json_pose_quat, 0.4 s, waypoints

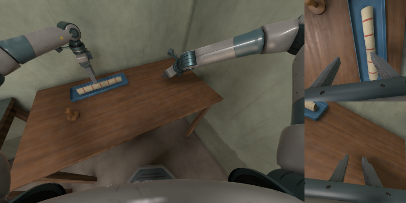R 712 -135 939, 63 23 -74, 53 -82 21, 39. L 701 338 946, -1 0 -100, 92 40 -1, 90. Base. Camera 132 -4 1378, 62 -4 -78, -6 -100 0
{"right": {"position": [0.712, -0.135, 0.939], "rotation": [0.005, -0.883, -0.300, -0.361], "gripper": 0.039}, "left": {"position": [0.701, 0.338, 0.946], "rotation": [0.002, -0.546, -0.837, 0.003], "gripper": 0.090}, "base": [0.000, 0.000, 0.000]}

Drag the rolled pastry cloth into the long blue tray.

{"done": true}
